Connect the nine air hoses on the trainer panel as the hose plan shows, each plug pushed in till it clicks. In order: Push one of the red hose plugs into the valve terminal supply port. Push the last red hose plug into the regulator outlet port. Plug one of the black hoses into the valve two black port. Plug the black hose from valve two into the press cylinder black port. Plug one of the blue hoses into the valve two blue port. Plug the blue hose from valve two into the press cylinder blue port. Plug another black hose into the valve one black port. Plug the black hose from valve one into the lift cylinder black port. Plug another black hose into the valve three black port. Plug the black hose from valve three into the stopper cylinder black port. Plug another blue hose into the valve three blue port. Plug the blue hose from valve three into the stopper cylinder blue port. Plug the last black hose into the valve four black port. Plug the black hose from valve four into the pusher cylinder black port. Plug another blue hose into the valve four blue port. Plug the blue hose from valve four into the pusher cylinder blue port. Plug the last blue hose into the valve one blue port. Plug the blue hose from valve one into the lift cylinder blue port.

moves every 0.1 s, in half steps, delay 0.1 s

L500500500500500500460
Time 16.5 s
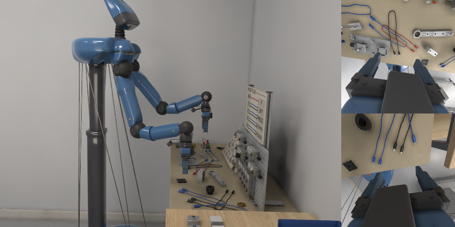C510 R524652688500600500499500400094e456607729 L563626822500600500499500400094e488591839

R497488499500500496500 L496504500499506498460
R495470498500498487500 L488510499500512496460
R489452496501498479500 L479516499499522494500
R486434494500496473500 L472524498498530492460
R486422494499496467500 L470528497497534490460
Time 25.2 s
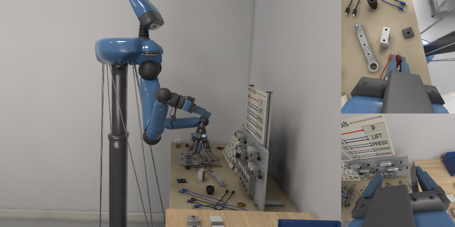C510 R547569660592537512513500401094e478609701 L549656793482581445405501531013e480612831

L527450509490466503500
L526450512490466503500
L528450511489464501500
L528450511490464498500
L528450511490466498500
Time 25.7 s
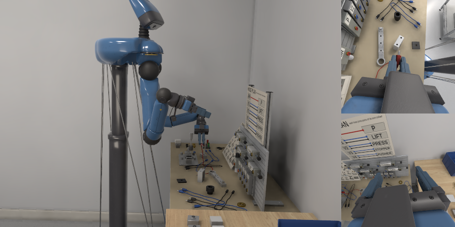C510 R547569660592537512513500401094e478609701 L557640796504574433400500494013e476612831

L529448513490466498500
L527450514490464498500
L527450514489464496500
L529450513489466496500
L529450515491466495500
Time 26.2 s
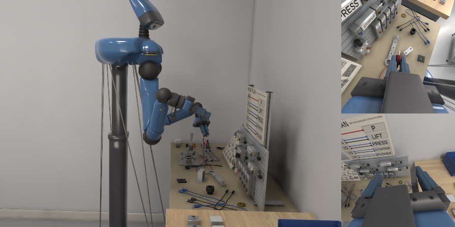C510 R547569660592537512513500401094e478609701 L564628799526568432407500464013e473612831

L528450515491464495500
L528450515490464494500
L525450515492464493500
L522450514492464493500
L520454513492466493500
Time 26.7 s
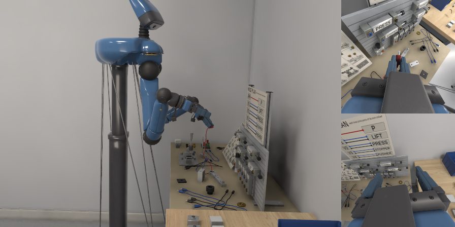C510 R547569660592537512513500401094e478609701 L572614804552561440424500435013e470612831

L516456510494466492500
L514456511493464490500
L512456512493464490500
L511456513496464491500
L511458513497464490500
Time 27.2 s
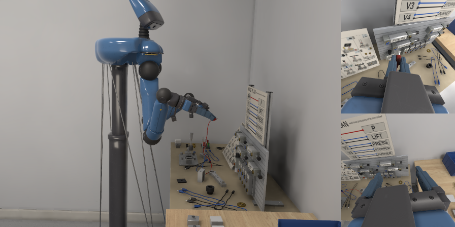C510 R547569660592537512513500401094e478609701 L576601807574552457450500413013e464612831

L511458513497466488500
L511456513497466488500
L511456513497464490500
L509456513497464490500
L506458517499466489500
